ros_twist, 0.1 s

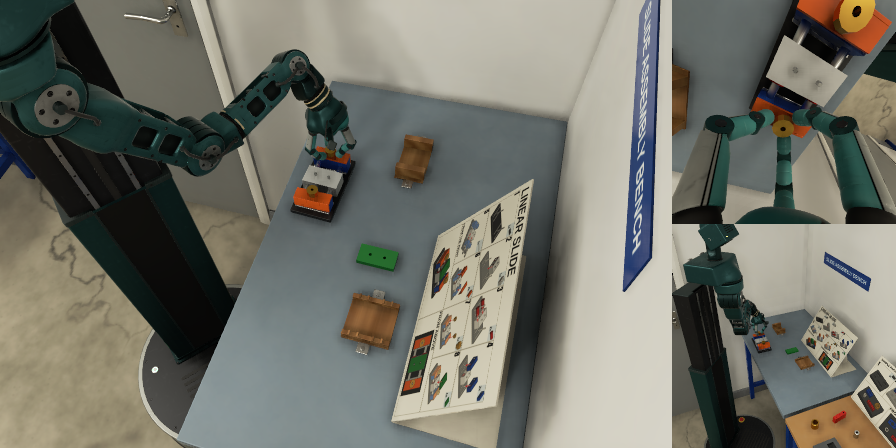R -6 463 74, 0 -1 -100, -80 -60 1, 27, tips 0 -22 151, 18 10 151, -19 11 152. Base. Camera 791 79 1128, -49 23 -84, 51 86 -6

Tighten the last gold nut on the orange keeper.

twist: {linear: {x: 0.000, y: 0.000, z: 0.000}, angular: {x: -0.01, y: -0.02, z: 2.01}}
gripper: {position: 0.028}
thumb: {thumb_x: 0.000, thumb_y: 0.000, thumb_z: 0.000}
index: {index_x: 0.020, index_y: 0.006, index_z: 0.000}
middle: {middle_x: -0.009, middle_y: 0.011, middle_z: 0.001}
cmd_vel: {linear: {x: 0.000, y: 0.000}, angular: {z: 0.00}}
